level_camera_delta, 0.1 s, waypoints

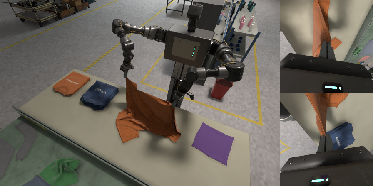R -123 871 1061, -17 98 -15, -63 -22 -75, 3. L 267 858 706, -27 96 -13, -61 -27 -75, 2. Base. Camera 2016, 1 72 70, 100 -2 0

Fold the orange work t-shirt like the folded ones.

R483502516499501498502 L477498510497497498499 B500500500
